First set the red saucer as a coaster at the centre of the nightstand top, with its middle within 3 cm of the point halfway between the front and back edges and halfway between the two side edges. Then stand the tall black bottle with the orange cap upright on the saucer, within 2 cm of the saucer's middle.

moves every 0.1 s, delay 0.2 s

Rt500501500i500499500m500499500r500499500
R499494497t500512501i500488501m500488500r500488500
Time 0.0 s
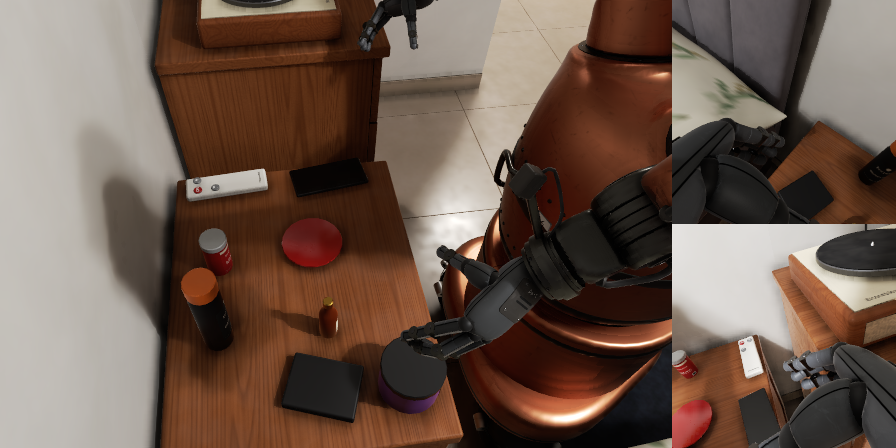C552 R525633451476557421414525544081t513490603i518589604m503590605r489590602e571529484 L525622318439559552540466585081t513510603i518411604m503411605r489410602e589517305

R496486492t500511501i500486501
R490484480t500514500i500487500m500488500r500489500
R484488466t500512500i500489500m500488500r500489500
R480494457500501499500t500513500i500488500m500488500r500488500
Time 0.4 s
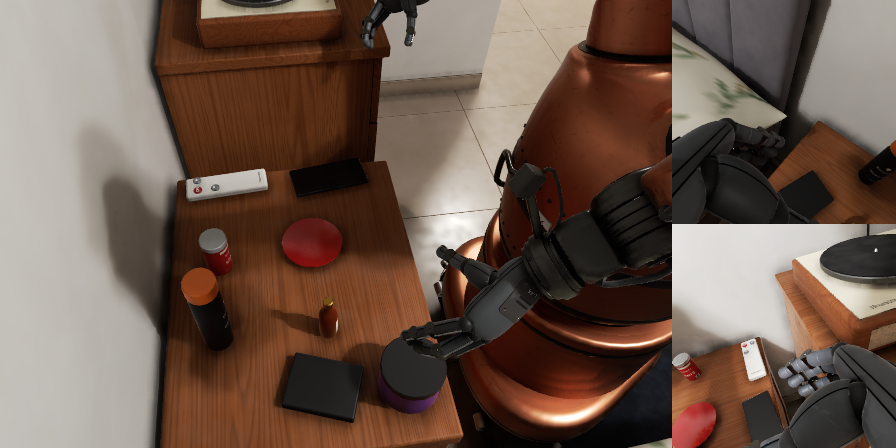C552 R522628447476557421414525544062t513502604i518575605m503578605r489578602e572525480 L525622318439559552540466585081t513510603i518411604m503411605r489410602e589517305

R478497454500502498500t500513500i500488500m500488500r500488500
R480499457499505496500t500511500i500490500m500488500r500488500
R484499465497510493500t501510499i500495499m500497499r500493500
R487502471497514490500t500502500i500497500m500495500r500495500
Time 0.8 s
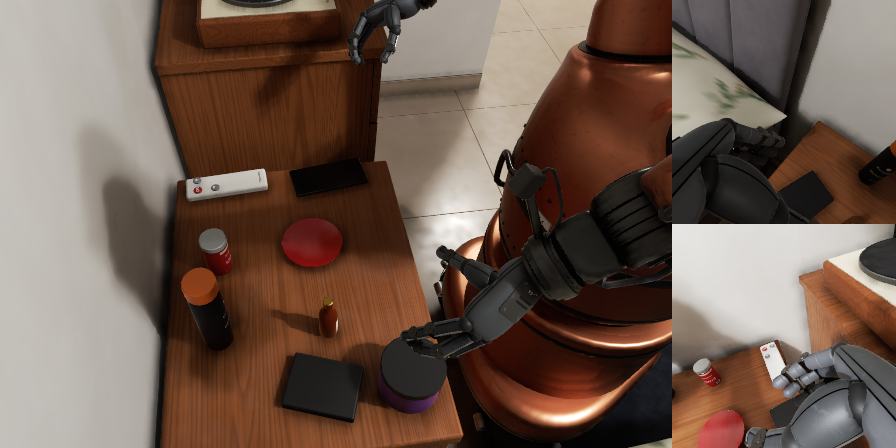C552 R514627428475557422416528547033t513517604i518561605m503563605r490563602e564524471 L525622318439559552540466585081t513510603i518411604m503411605r489410602e589517305

R488505472497515489500t500504499i500496499m500497499
R488508473497515489500t501515496i500489498m500493499
R489511475496515489500t500505499i500497500m500499500
R490514477496515489500t501513496i500494498m500496499
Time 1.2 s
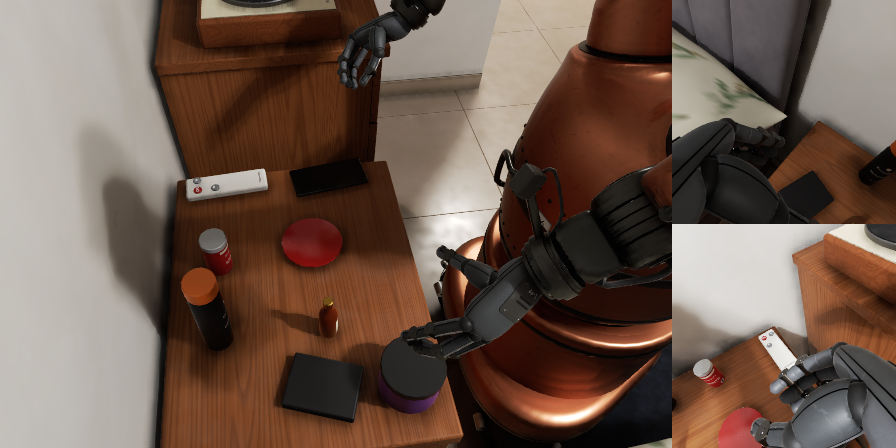C552 R508629415468558425433542561019t513525603i518555604m503557605r490559602e557523458 L525622318439559552540466585081t513510603i518411604m503411605r489410602e589517305

R490518479497515489500t499491503i500506502m500502501
R491521482497515489500i500506501
R493523485497515489500t499489503
R495526488497515489500
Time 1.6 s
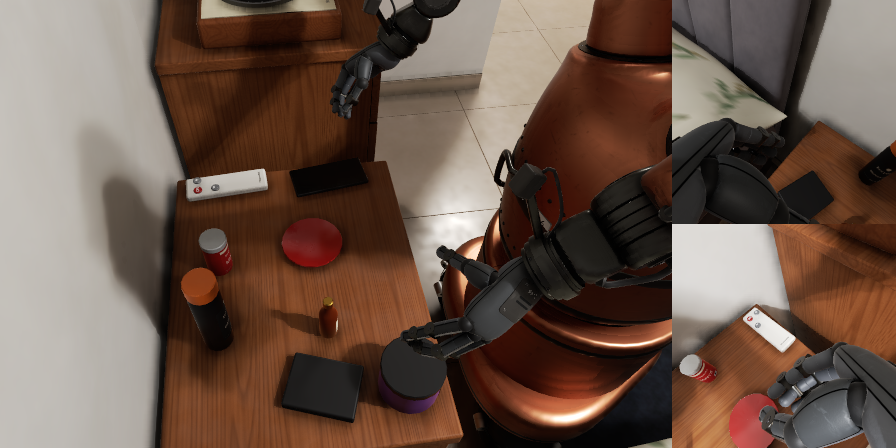C552 R503636406462559429456556571019t513525604i518556605m503557605r490558602e549527446 L525622317439559552540466585081t513510603i518411604m503411605r489410602e589517305

R496527490497515489500
R496528493496515489500
R497529494496515489500
R499529497497515489500
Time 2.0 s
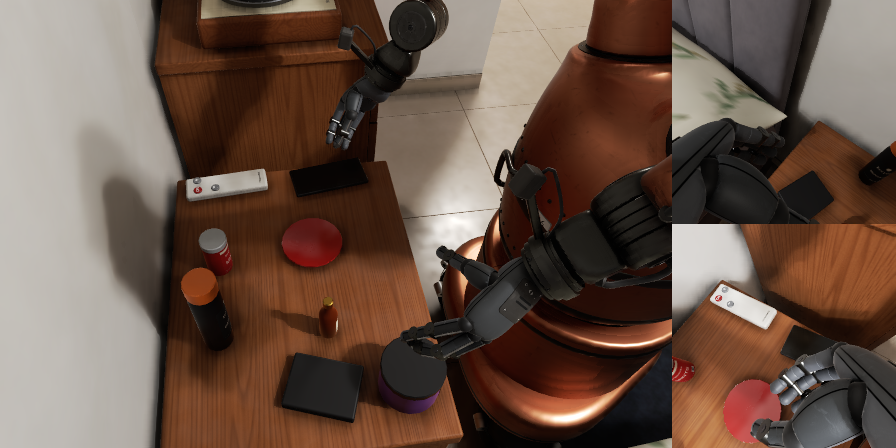C552 R501648402457563435483565574025t512521605i518558605m503558605r490558602e543534436 L525622317439559552540466585081t513510603i518411604m503411605r489410602e589517305

R499529497497515489500
R499529498498515489500
R499528498499514488500
R500525498501511489500
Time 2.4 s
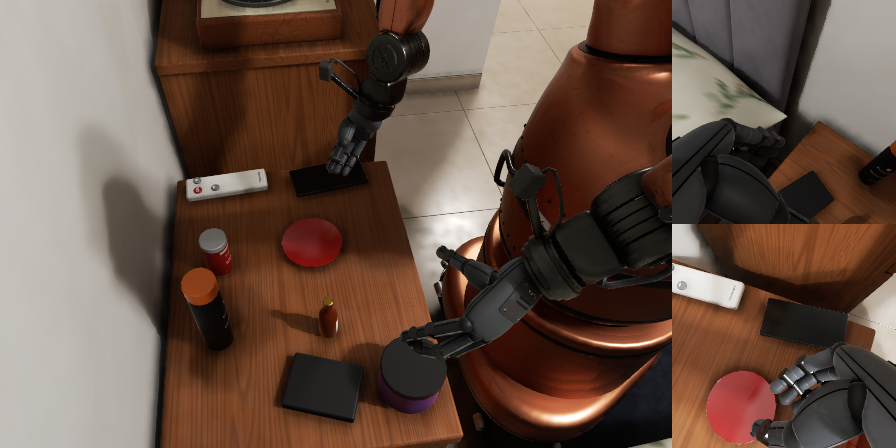C552 R500662401454568443511569572025t512520605i518558605m503558605r490558602e539542425 L525622318439559552540466585081t513510603i518411604m503411605r489410602e589517305

R498517497502508491500e521522410
R495511497503506493500e525528422
R497512498504507491500
R498518498504508488500
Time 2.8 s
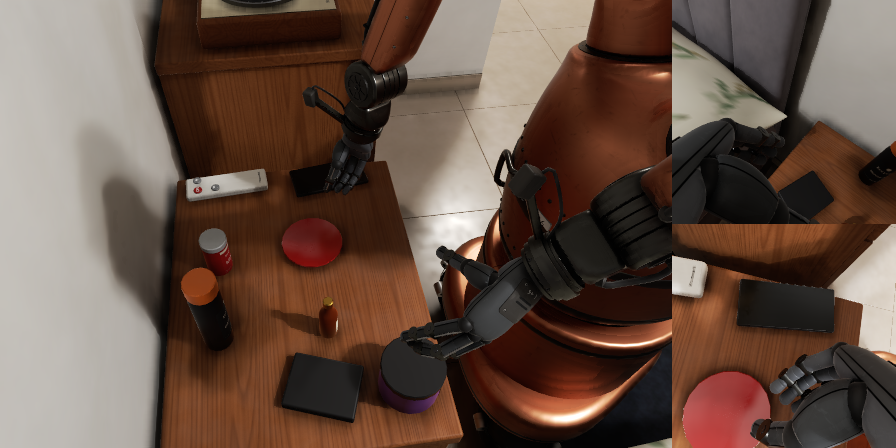C552 R500671400457576450531564571025t512520605i518558605m503558605r490558602e546552392 L525622317439559552540466585081t513510603i518411604m503411605r489410602e589517305

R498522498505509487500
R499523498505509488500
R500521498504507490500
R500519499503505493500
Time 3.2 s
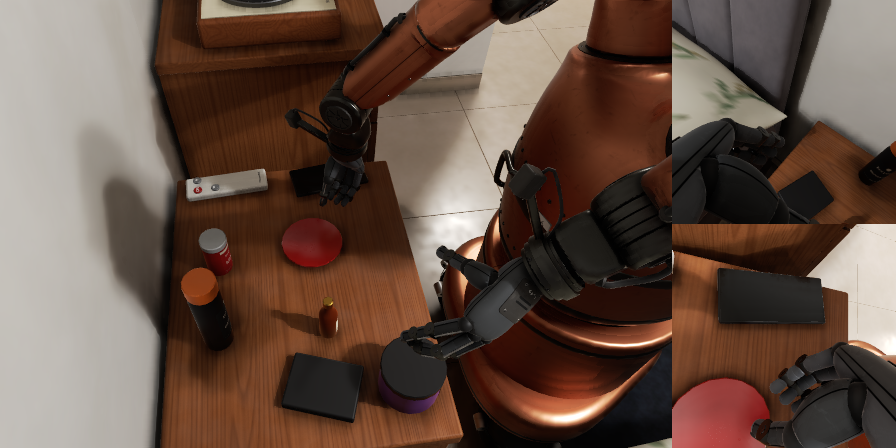C552 R499680399466586461550552570025t512520605i518558605m503558605r490558602e550570380 L525622317439559552540466585081t513510603i518411604m503411605r489410602e589517305

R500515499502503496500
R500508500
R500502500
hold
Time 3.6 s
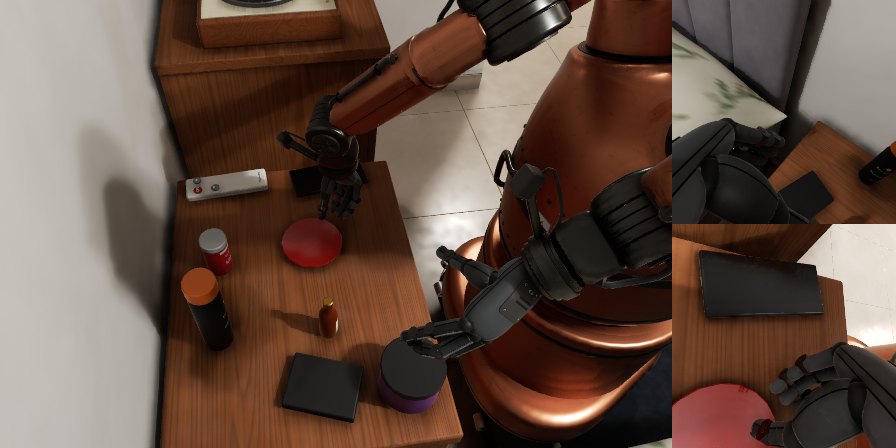C552 R499686399471589466557545569025t512520605i518558605m503558605r490558602e550578380 L525622317439559552540466585081t513510603i518411604m503411605r489410602e589517305

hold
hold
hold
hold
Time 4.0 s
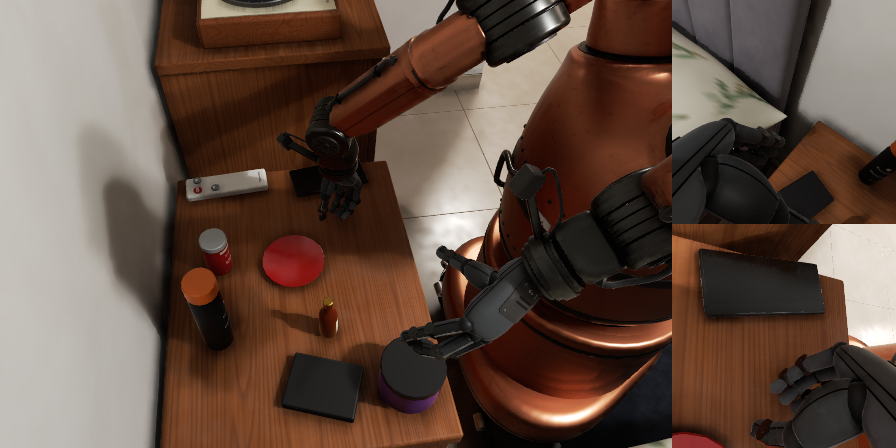C552 R499686399471589465557545569025t512520605i518558605m503558605r490558602e550578380 L525622318439559552540466585081t513510603i518411604m503411605r489410602e589517305

hold
R494498490500503500500
R488497479500507500500
R484498470500510499500
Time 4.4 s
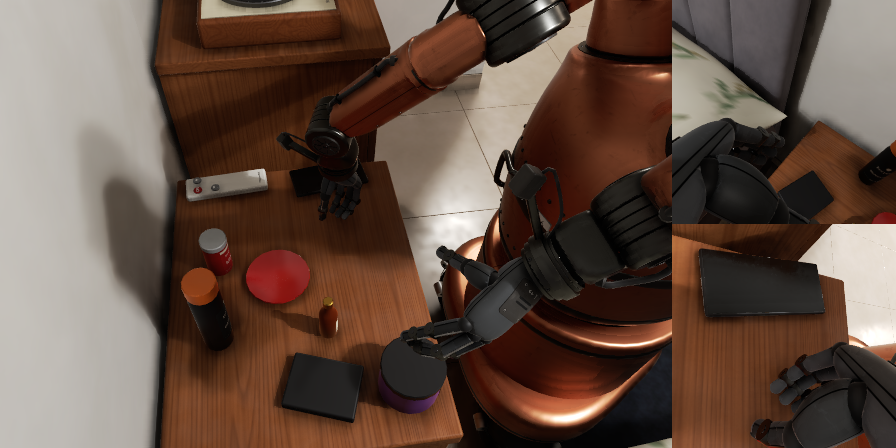C552 R498686397470589466558546567025t512520605i518558605m503558605r490558602e550579380 L525622318439559552540466585081t513510603i518411604m503411605r489410602e589517305

R482498466499512499500
R484498468499512500500
R486499473500510500500
R490502480500507500500
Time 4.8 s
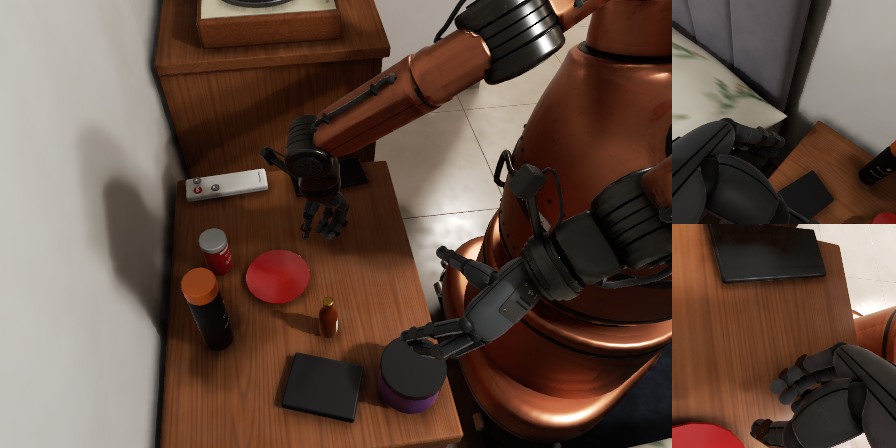C552 R490685384465589471569545557025t512520605i518558605m503558605r490558602e550586380 L525622318439559552540466585081t513510603i518411604m503411605r489410602e589517305

R493504487500505500500
R496503494
R499501498
hold
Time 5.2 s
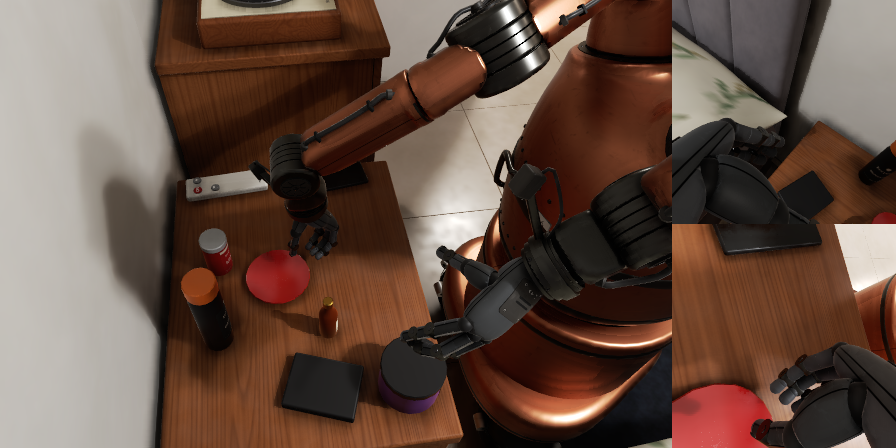C552 R487686378463589474573545551025t512520605i518558605m503558605r490558602e549592383 L525622318439559552540466585081t513510603i518411604m503411605r489410602e589517305

hold
R500501500
R500503500
R501505501
R501505501
R500505500
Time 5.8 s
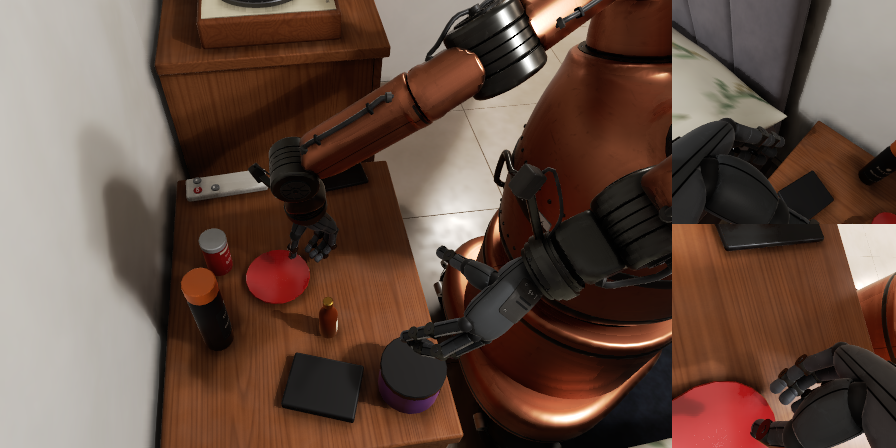C552 R487687378463589474573545551025t512520605i518558605m503558605r490558602e549593383 L525622318439559552540466585081t513510603i518411604m503411605r489410602e589517305

R500505500
R500506501
R500505500
R500505500
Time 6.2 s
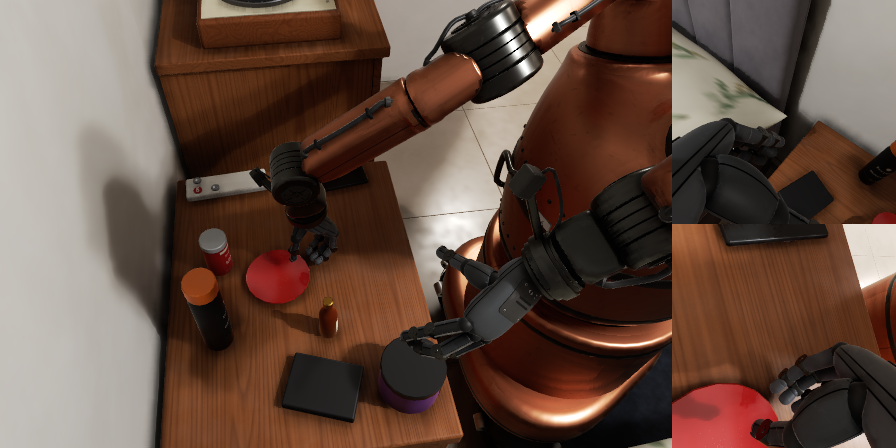C552 R487690378463589474573545551025t512520605i518558605m503558605r490558602e548595385 L525622318439559552540466585081t513510603i518411604m503411605r489410602e589517305

R500506501499500500500
R500506501
R500505500
R501505500
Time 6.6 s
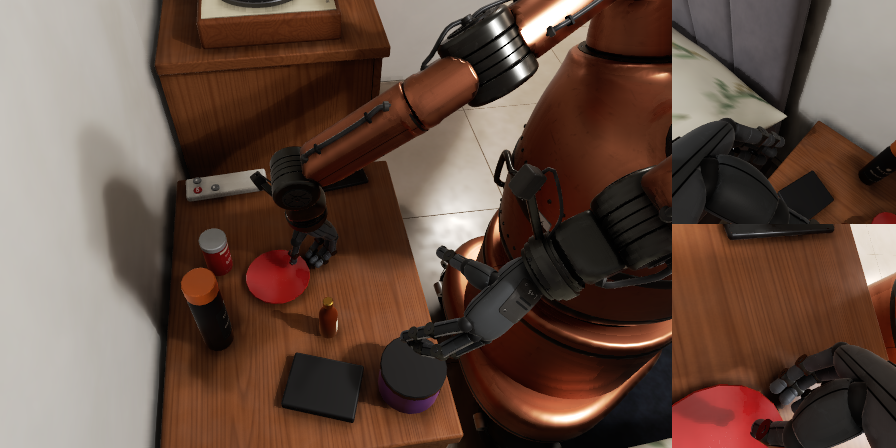C552 R487692378463589473573546551025t512520605i518558605m503558605r490558602e548597386 L525622318439559552540466585081t513510603i518411604m503411605r489410602e589517305

R500499500
R500499500
hold
hold
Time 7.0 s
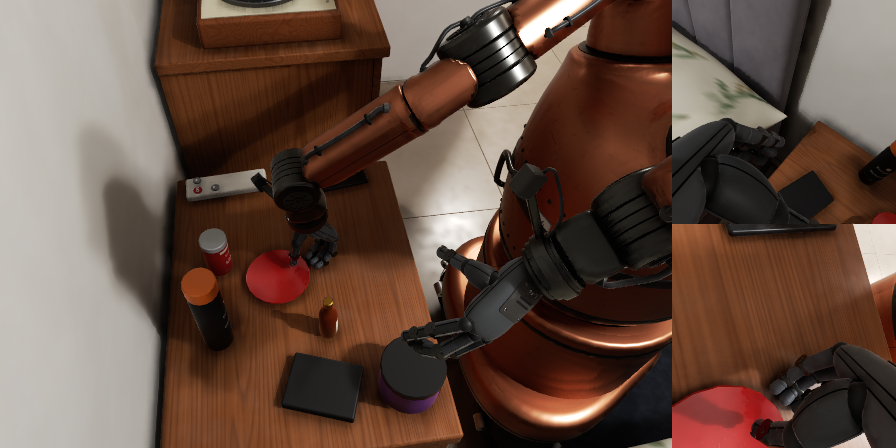C552 R487693378463589473573546551025t512520605i518558605m503558605r490558602e548598386 L525622317439559552540466585081t513510603i518411604m503411605r489410602e589517305

hold
hold
R497502498i500501501
R495504496t500507500i500497501m500495500r500494500
R496504497i500496501
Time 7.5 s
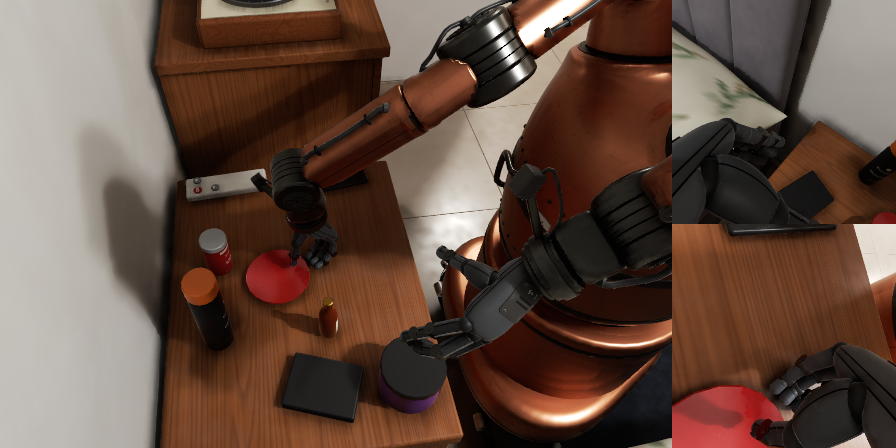C552 R486693378463589473573546551025t512520605i518557605m503558605r490558602e548598387 L525622317439559552540466585081t513510603i518411604m503411605r489410602e589517305

Ri500496500m500495500r500494500
Rt500506499i500496500m500495500r500494500
Rt500506499i500496500m500496500r500494500
Rt500505500i500496500m500496500r500494500
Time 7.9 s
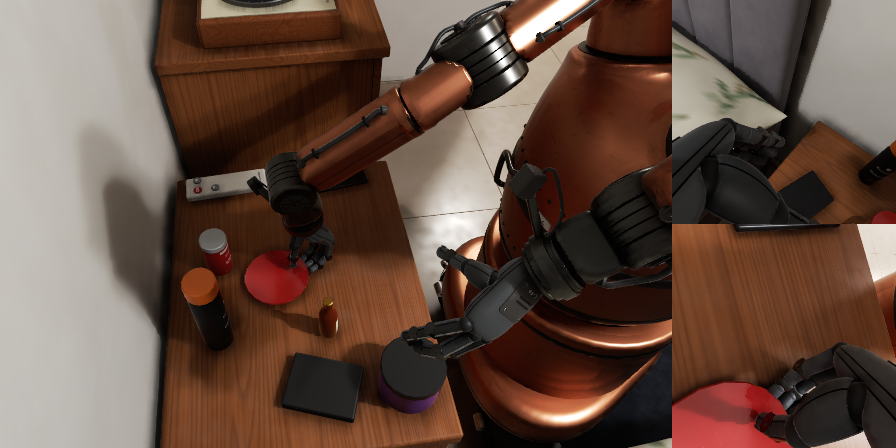C552 R485694377463589474573545551011t512528605i518550605m503551605r489551603e547601389 L525622318439559552540466585081t513510603i518411604m503411605r489410602e589517305

Rt500499500i500502500m500495500r500494500
Ri500502500m500495500r500495499
Rt500503499i500499500m500500499r500498499
Rt502519493i500491497m500498498r500497499
